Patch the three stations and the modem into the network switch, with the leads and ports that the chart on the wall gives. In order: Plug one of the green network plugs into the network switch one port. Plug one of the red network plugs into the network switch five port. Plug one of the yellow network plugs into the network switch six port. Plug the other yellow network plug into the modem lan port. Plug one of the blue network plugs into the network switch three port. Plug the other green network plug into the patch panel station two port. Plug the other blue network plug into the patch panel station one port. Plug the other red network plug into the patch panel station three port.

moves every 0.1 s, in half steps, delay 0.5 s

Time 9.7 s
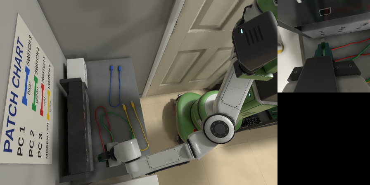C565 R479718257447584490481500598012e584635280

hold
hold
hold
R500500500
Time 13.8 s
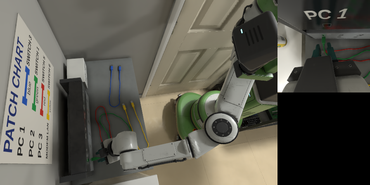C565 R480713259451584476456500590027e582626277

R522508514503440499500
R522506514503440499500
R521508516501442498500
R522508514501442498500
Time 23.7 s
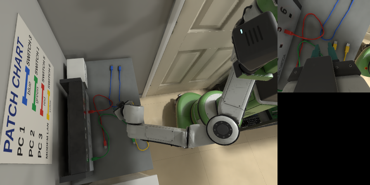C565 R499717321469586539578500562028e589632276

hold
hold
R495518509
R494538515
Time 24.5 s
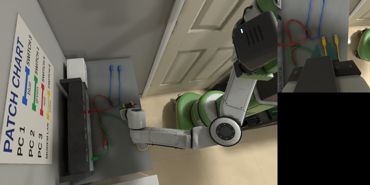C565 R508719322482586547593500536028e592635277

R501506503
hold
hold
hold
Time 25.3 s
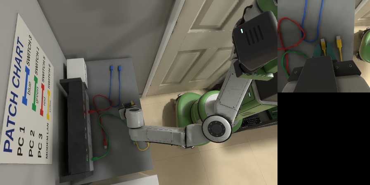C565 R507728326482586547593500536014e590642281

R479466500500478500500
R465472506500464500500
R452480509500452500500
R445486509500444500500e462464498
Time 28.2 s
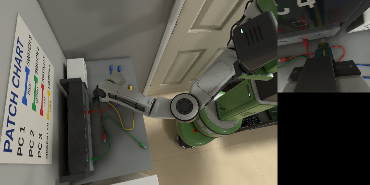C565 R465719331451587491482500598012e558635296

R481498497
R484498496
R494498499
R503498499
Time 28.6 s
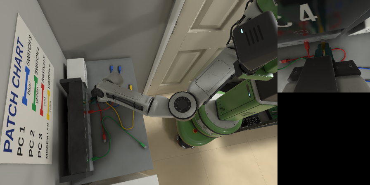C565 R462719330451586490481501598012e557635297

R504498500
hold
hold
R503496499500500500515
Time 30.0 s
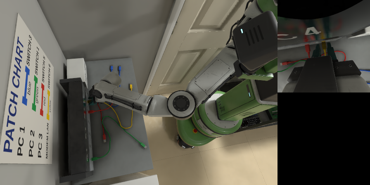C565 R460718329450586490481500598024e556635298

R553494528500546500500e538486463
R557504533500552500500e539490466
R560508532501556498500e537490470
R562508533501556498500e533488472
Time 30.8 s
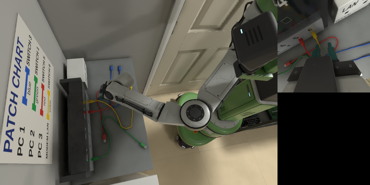C565 R475713337450586508518501598028e565630288

R561508530501556498500
R561508530500556500500
R561508530500556500500
R564510529501554498500
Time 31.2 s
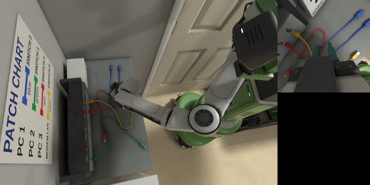C565 R488715344458586527556501583028e571628283

R565508528501556498500e512516499
R559508525500550500500e504510500
R546506520500540500500e501506503
R531504514500526500500e501504503
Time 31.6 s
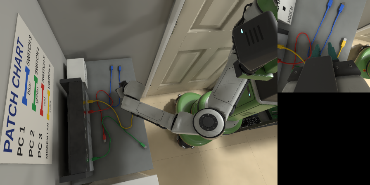C565 R501716350472587542584501554028e577631281

R513502505500512500500e499502502
hold
hold
hold
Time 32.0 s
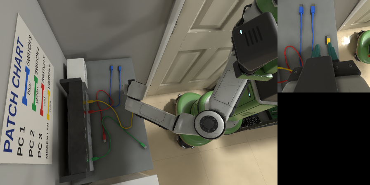C565 R513718356490587549598500520028e579634281

hold
R501520507
R500538513
R499540515
R499530511500498500500
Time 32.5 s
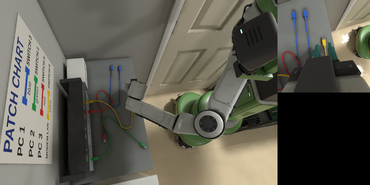C565 R516719357494587550599500512028e579635281

R501522507
R499514502500500500471
R500506500
hold
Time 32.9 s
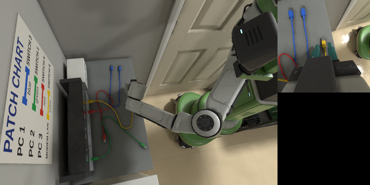C565 R516725359494586550599500512028e579639284

R500500500
hold
hold
R500496500
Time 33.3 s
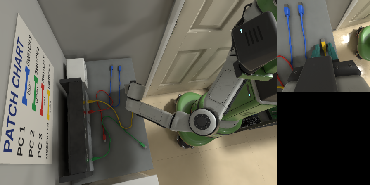C565 R516728359494586550599500512028e579642285

R498484499500498500500e497484494
R494470499500494500500e494474490
R481468501500482500500
R466472504500468500500
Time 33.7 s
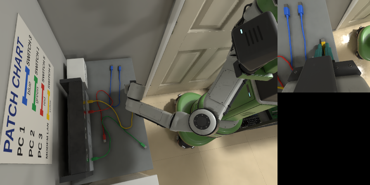C565 R516728360494586550599500512012e579642285

R450480509502458501500
R440488511502450501500
R436494513500446500500e457478513
R434492513499446502500e449472518
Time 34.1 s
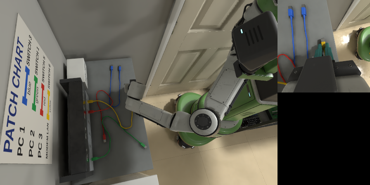C565 R515724359492586550599500516012e578639284

R436490509499446502500
R439492508500446500500
R442494507500446500500
R441494509500444500500
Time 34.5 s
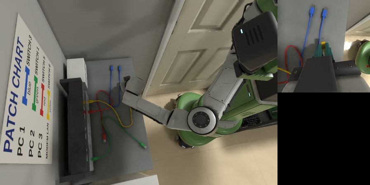C565 R504721361477586545589499546012e574636285

R440494506500444500500
R442494507500444500500
R442494507499444502500e466526547
R443494508499446502500
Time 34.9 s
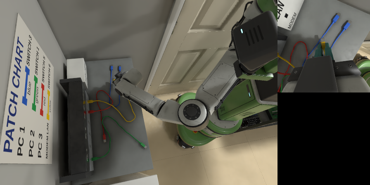C565 R490719364461586533564500576012e565633289

R446494507500446500500
R447492506500448500500
R450498505499458502500
R453504502499470502500
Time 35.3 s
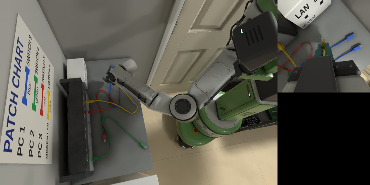C565 R478718365451586515529499596012e559639297

R464508499500484500500e474498536
R477508497500494500500
R488504496500498500500
hold
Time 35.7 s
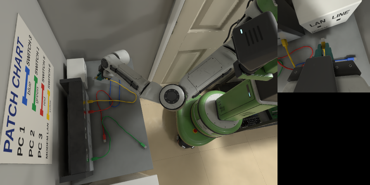C565 R464717367448586495489500599012e549643312

R499498502
hold
hold
hold
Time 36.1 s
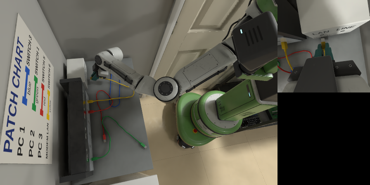C565 R459719366449586490481500598012e546643317

R492498498
R482498495
R480498496
R481498497
R481500497
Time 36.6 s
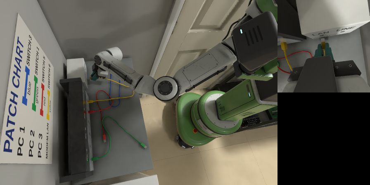C565 R459719367449586490481500598012e546643317

R480500496
R480500496
R481500497
R492500498
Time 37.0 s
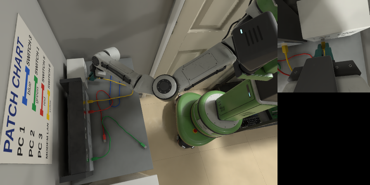C565 R455718366449586490481500598012e545643319

R498502499
R500502500
hold
hold
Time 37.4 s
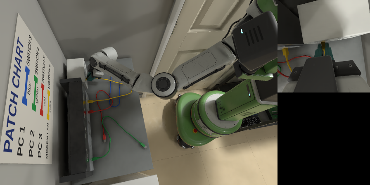C565 R453718365451586490481500598012e543642321

hold
R496500498
R490500497
R486500497
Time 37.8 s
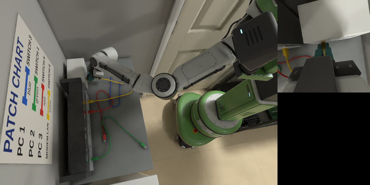C565 R453718365449586490481500598012e544643320

R484500496
R486500497
R492500498
R500500500
hold
R500500500
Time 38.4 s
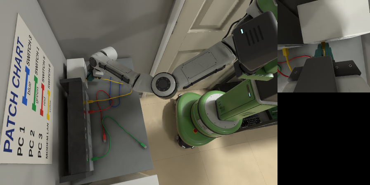C565 R453718365451586490481500598012e543642321

hold
hold
R500500500499500502514
R500500500500500500512e496494500
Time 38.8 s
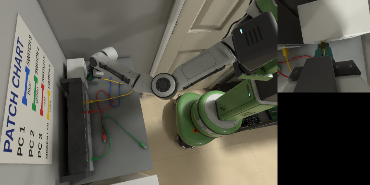C565 R453718365449586490481500598012e544643320

R500500500500500500500
hold
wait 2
R504490500
R512476502
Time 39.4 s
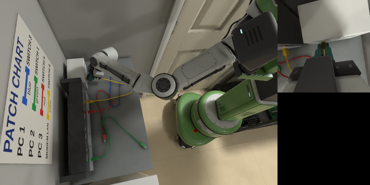C565 R453718365449586490481500598012e544642320

R520468506500508500500
R526470511500520500500
R529480518500534500504
R528496524500546500500e517490468
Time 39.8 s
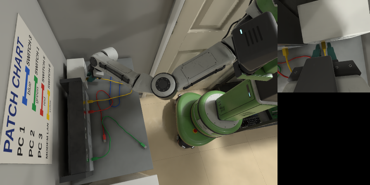C565 R453718366449586490481500598024e544642320

R528506528499554497500
R528508528501556498500
R529508527500556500500
R530508525500556500500
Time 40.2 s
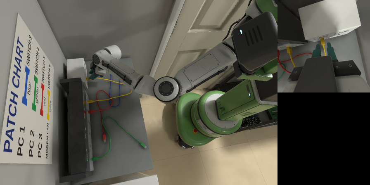C565 R458712367448585495491500600024e545641315

R532508526500558500500
R532508524501558498500e508502489
R534508525501556498500e507506495
R533506527500556500500e506514501
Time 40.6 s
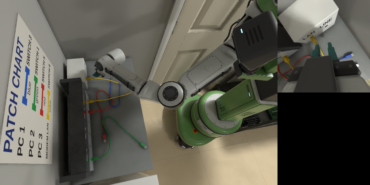C565 R464714374452586517534500594028e550639308

R535508528500558500500e507520508
R534510525500558500500e502520513
R533508522500558500500
R534508521500556500500
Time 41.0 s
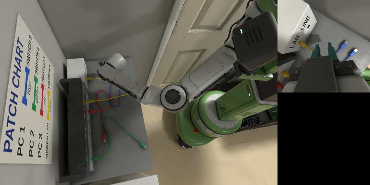C565 R471716379463586535569500572028e552640306

R533506520500550500500
R527504517500542500500
R518502509500528500500
R509502505500512500500
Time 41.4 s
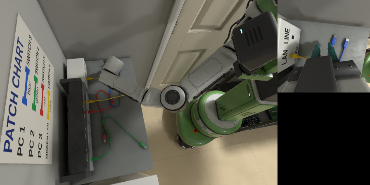C565 R477717384479586546590500543028e552643307

hold
hold
hold
R500518509498504499500
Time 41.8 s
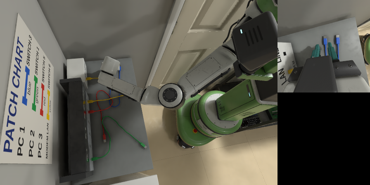C565 R484718388496586551600500508028e551646312

R500536518498506499500
R501540519500506500500e492516528
R502532510e497510519
R502522505499502502500e500508513
R501516503500502500471e500508509
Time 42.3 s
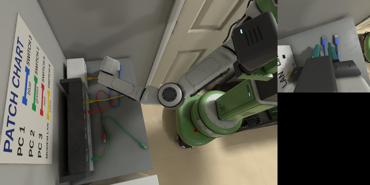C565 R484719388496586550600500507028e551647313

hold
R500502500
hold
hold
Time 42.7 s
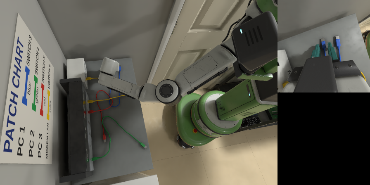C565 R484727391499586550600500503028e550649318

hold
hold
hold
R500496500
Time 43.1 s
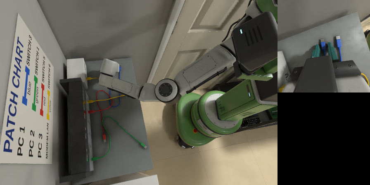C565 R484728391499586550600500503024e550650318

R500482496500498500500
R499462486500494500500
R496444457500480500500
R495432429500466500500
R495428407502456501500e545458411
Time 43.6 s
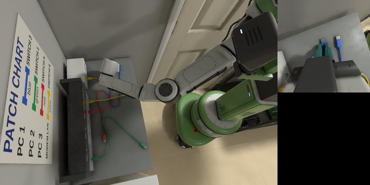C565 R484728391499586550600500503012e550650318

R496432398502450501500
R495442391500448500500
R494454388501446498500e558466434
R491466386501444498500e555468443
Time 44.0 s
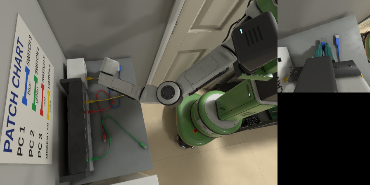C565 R483719385493587550599500513012e554645308

R489476385500444500500e553474451
R489488385500444500500e549480458
R489494381499444502500e547482466
R494502379499444502500e545488472
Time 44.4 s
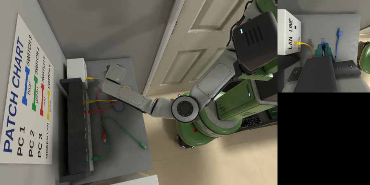C565 R483707366478586546590501543012e562639294

R496508380500442500500e542492477
R496522380500442500500e533500486
R493532381499442502500e524506493
R496544384499444502500e516518500
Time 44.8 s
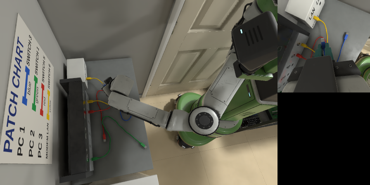C565 R480702342461586534565500576012e574633284

R497550387500446500500e509524505
R490548404500454500500e496524512
R484542428499466502500e484520517
R480528457497480501500
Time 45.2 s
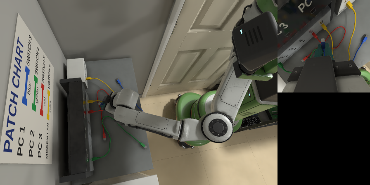C565 R479704316450586515528500596012e582632279

R481518481
R487508495500498500500
hold
hold
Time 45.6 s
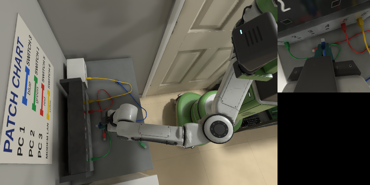C565 R477715291448585494487500599012e583637281

hold
hold
hold
hold
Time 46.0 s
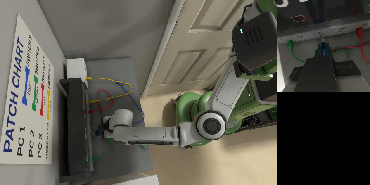C565 R474719287449585490481500598012e581638282

R497498501
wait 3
R492500498
R486500497501500498500
R481500497
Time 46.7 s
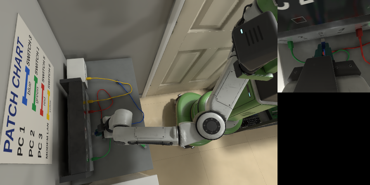C565 R473718287448585490481500598012e580638283

R481500497
R481498497
R480498499
R480500499
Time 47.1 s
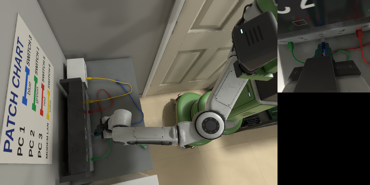C565 R472719286449585490481500598012e580638283

R481500497
R494500499
R499500502
R502500501
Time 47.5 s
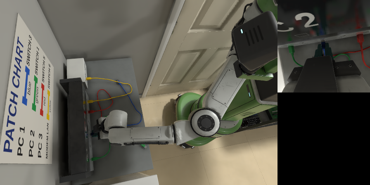C565 R469719286450586491481500598012e576638285

hold
hold
R501500503500502500514
R501500503500502500512
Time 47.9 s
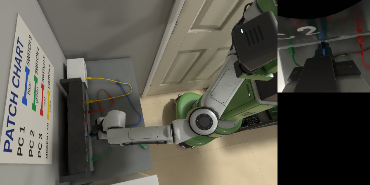C565 R468719286450586490481500598012e575639286

R501500503500500500500
hold
hold
hold
hold
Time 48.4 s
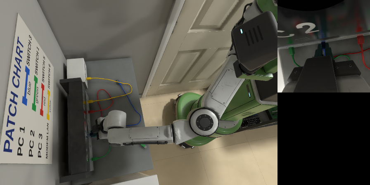C565 R468719286449586490481500598012e575639286

hold
R504490500
R512476499
R523466499500492500500e519474476
